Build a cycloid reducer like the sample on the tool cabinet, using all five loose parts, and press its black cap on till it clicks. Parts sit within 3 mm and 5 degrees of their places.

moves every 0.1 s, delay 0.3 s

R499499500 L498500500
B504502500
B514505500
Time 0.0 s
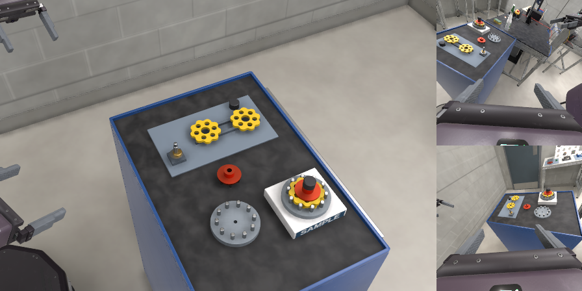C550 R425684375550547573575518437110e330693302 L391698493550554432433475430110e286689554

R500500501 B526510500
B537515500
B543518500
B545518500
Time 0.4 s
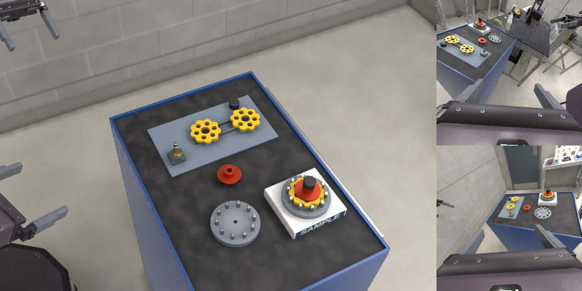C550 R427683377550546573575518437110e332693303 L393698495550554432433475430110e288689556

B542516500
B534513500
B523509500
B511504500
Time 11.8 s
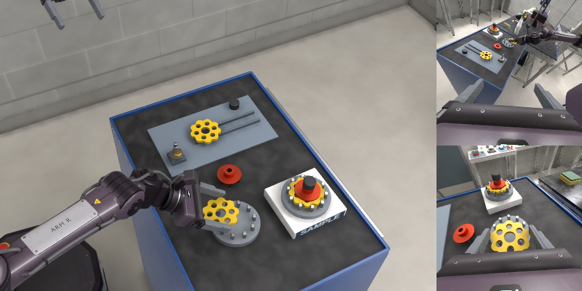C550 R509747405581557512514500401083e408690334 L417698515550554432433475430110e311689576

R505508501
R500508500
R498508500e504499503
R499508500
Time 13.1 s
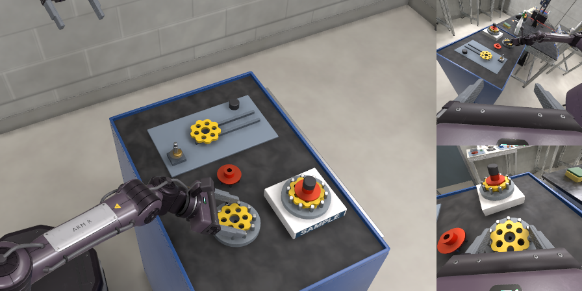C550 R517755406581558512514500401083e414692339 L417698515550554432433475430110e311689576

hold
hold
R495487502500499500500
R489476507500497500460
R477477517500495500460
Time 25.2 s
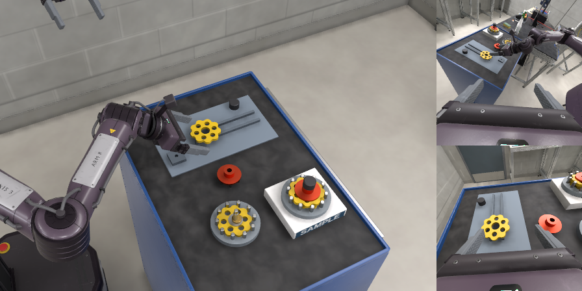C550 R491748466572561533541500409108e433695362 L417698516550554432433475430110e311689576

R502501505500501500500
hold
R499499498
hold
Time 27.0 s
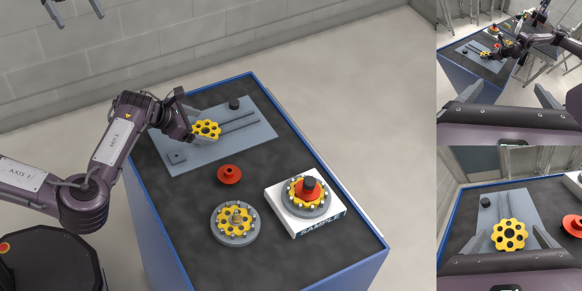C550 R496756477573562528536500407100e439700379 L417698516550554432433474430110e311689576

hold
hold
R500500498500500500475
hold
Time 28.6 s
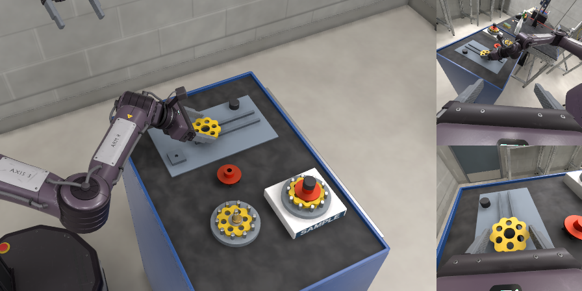C550 R497755477573562528536500407083e439700379 L417698516550554432433474430110e311689576

hold
hold
hold
hold
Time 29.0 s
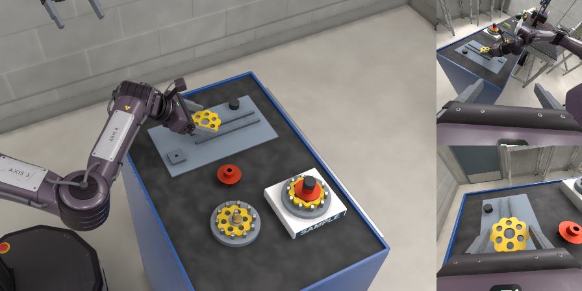C550 R497749477573562528536500407083e440699380 L417698516550554432433475430110e312689576

R501496485500502500500
R504492470501503500500
R505489459501504500500
R506489452500505500500e489491469
R507490449500505500500e486489466
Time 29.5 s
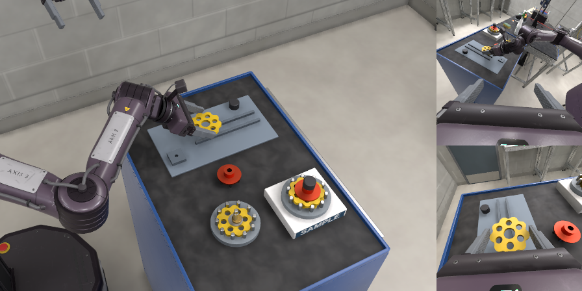C550 R497748473574562527534500406083e439698378 L417698516550554432433474430110e312689576

R507491450500505500500
R506493450500505500500
R506494450500505500500
R507496449500506500500
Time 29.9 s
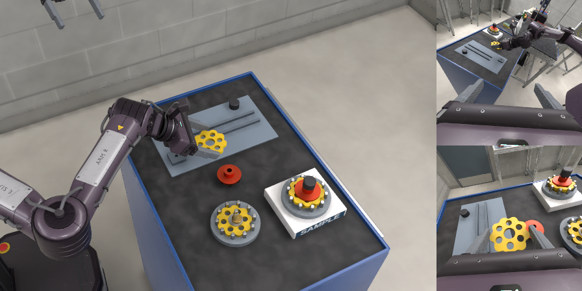C550 R501744452576562522527500404083e434695363 L417698515550554432433475430110e312690576

R506498451500505500500
R506499457500504499500
R504500465500504499500
R503501476500503500500
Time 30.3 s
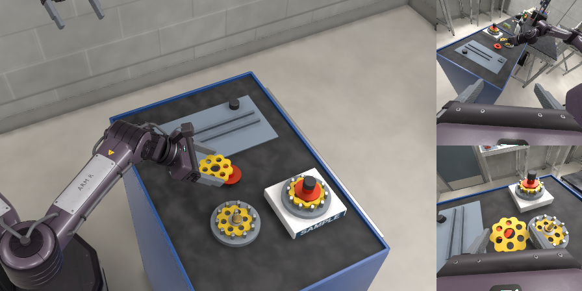C550 R504742430577562516519501402083e424692348 L417698515550554432433475430110e312690576

R501501485
R500500492499501500500
hold
hold
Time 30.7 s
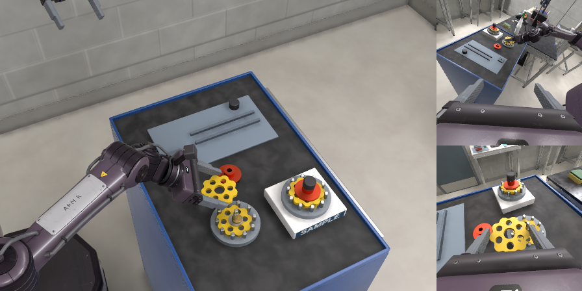C550 R506743416578562512515500401083e416691340 L417698515550554432433475430110e311689576

hold
hold
hold
R499499501
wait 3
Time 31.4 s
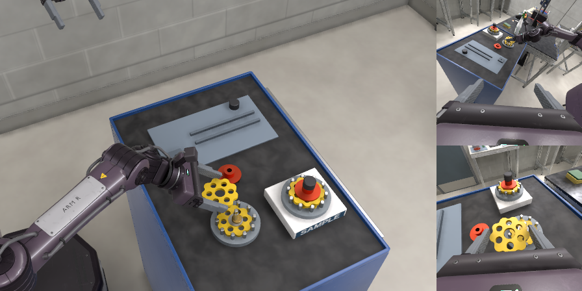C550 R506743415578562511514500401083e415691340 L417698515550554432433475430110e311689576

R507499492
R516500484
R519501480501500500500
R518502481
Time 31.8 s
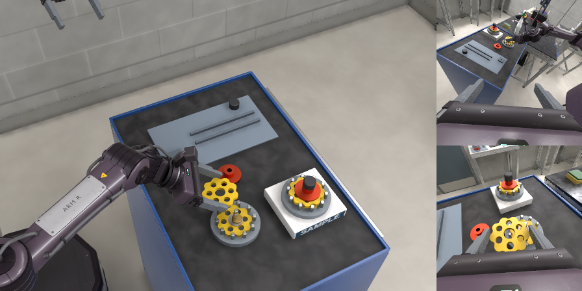C550 R507743415578562511514500401083e415691340 L417698515550554432433475430110e311689576

R512505487
R506509493
R501511498
R499512500
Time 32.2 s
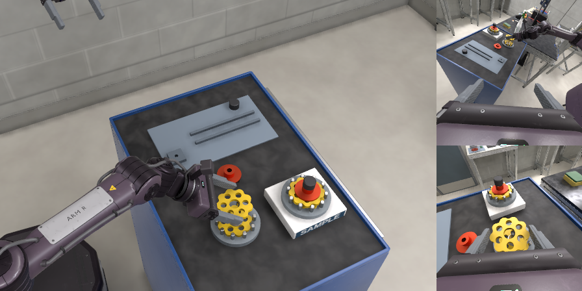C550 R516744407578562511514500401083e414691339 L417698515550554432433475430110e312689576

R499512500
R498512500
R498510500
R499508500
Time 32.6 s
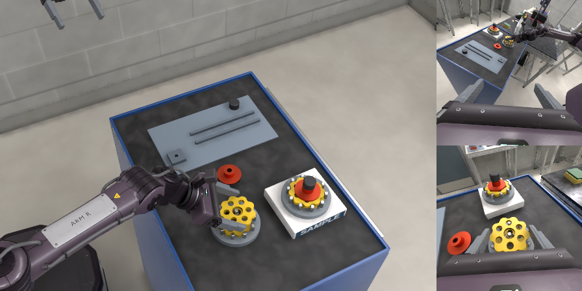C550 R517749406578562511514500401083e414692339 L417698515550554432433475430110e312689576

R499507500
R498506500
R499503500
hold
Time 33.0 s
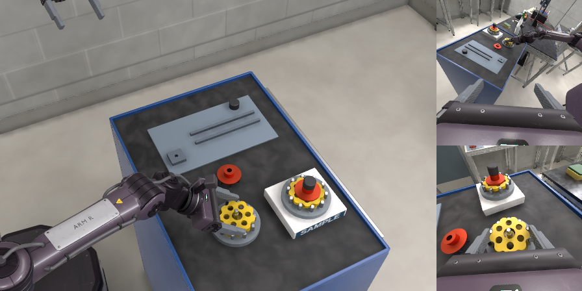C550 R517754406578562511514500401083e415693339 L417698515550554432433475430110e312689576

hold
R499499500500500500512
hold
hold
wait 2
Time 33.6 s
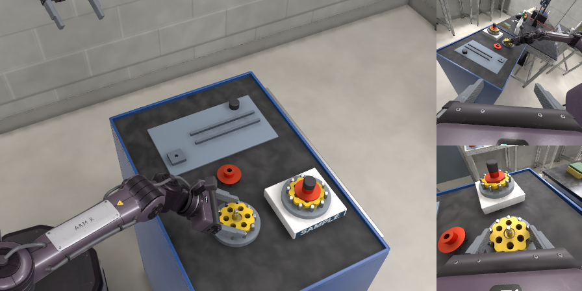C550 R517755406578562511514500401083e415694340 L417698515550554432433475430110e312689576

hold
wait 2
R491488500500499499500
R482478504500496499475
R472481517500491499500
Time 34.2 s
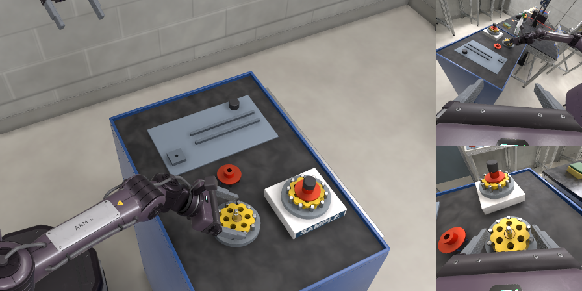C550 R517755406578562511514500401095e415694340 L417698515550554432433475430110e311689576

R464490531501486498500
R463496537501484498500
R468499537501484498500
R481505533501485498500e503501501
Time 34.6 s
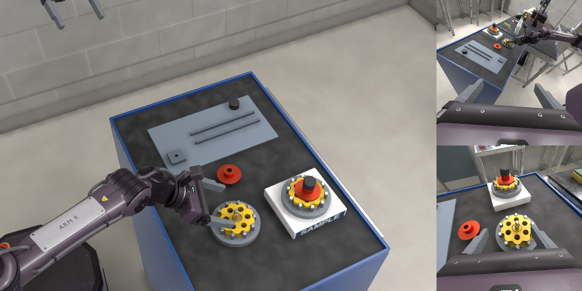C550 R507749412577560519524500403084e411691336 L417698515550554432433475430110e312689576

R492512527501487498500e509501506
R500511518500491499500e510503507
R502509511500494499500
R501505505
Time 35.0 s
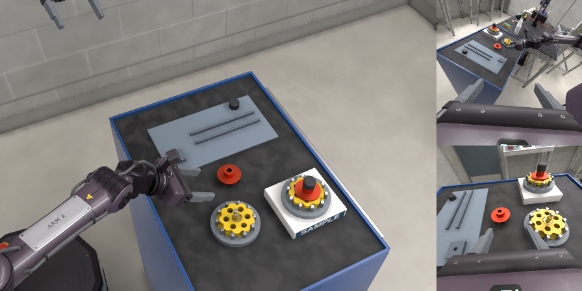C550 R496750427573558538546500411070e408691335 L417698515550554432433475430110e311689576

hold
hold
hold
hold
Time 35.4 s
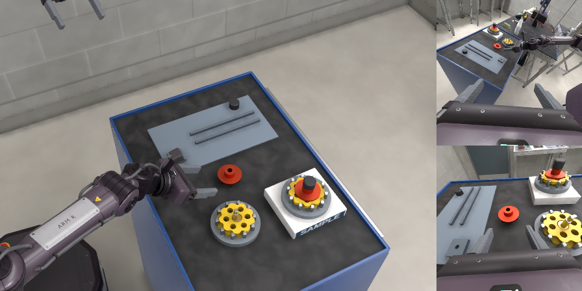C550 R497754431570557543552500415070e411692337 L417698515550554432433475430110e312690576

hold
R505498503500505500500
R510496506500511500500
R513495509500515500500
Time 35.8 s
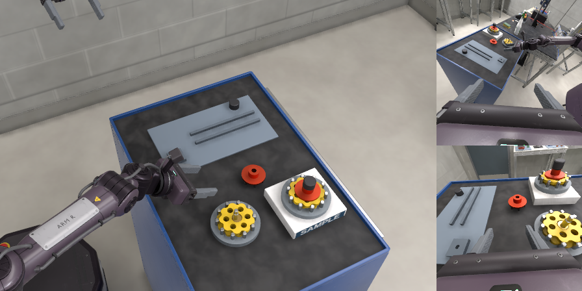C550 R497753431570557543552500415070e411692337 L417698515550554432433475430110e312690576

R515495510500518500500
R516496511500519499500
R515498510500518499500
R512500507500516500500
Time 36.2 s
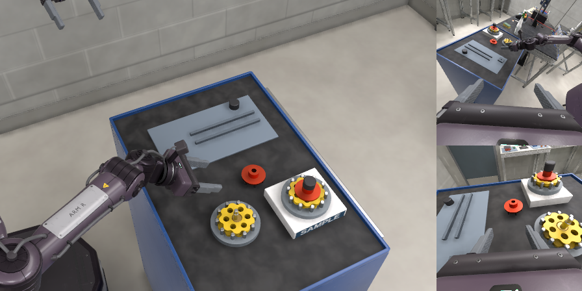C550 R502752435577557530536500407070e417694342 L417698515550554432433475430110e312689576

R509503505500514500500
R505504504500510499500
R502503502500506499500
hold
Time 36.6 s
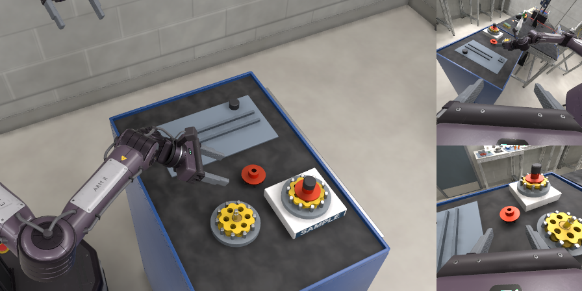C550 R509752439582556509511500401070e428699355 L417698515550554432433475430110e312690576

R500499499
hold
hold
R511501500500500500474
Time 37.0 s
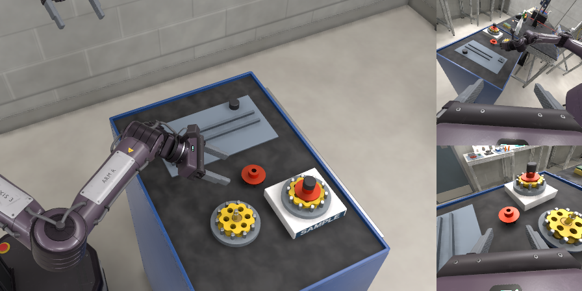C550 R510753440583556502503500400070e431702361 L417698515550554432433475430110e312690576

R523503500
R529503500
R529503500
R523503500
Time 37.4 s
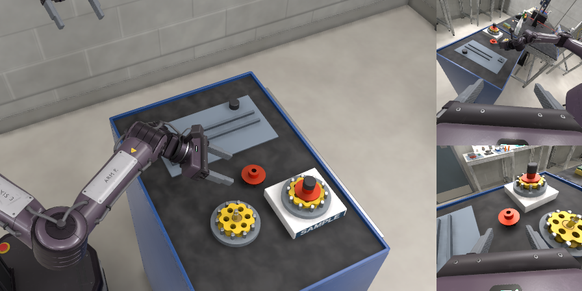C550 R514754440583556502503500400070e432701361 L417698515550554432433475430110e312690576

R517502499
R512501499
R507501499
R503500499
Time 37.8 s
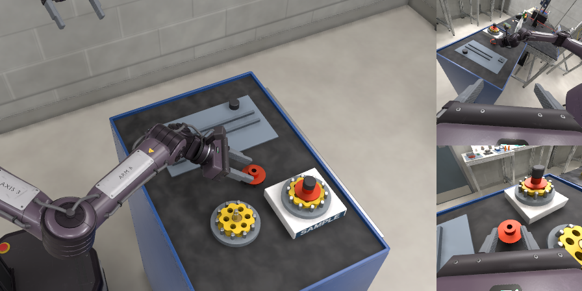C550 R526756440583556502503500400044e434701366 L417698515550554432433475430110e312690576

hold
hold
R499499499500500500473
hold
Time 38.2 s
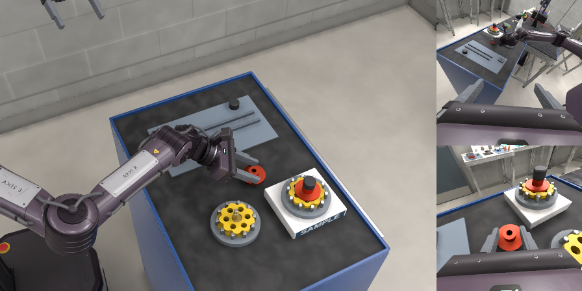C550 R529756440583556502503500400044e435701368 L417698515550554432433475430110e312690576

hold
hold
hold
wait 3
R499498499
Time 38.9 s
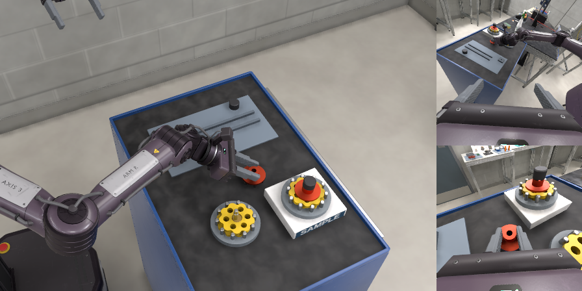C550 R529756440583556502503500400027e435701368 L417698515550554432433475430110e312690576

R499492499
R499485499
R499481499
R498480500
R499484500
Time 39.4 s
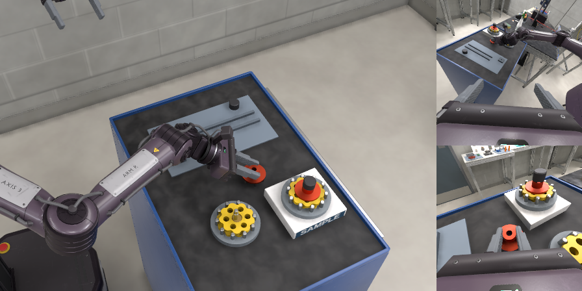C550 R529754440583556502503500400027e435701368 L417698515550554432433475430110e312690576

R499489499
R499494499
hold
hold
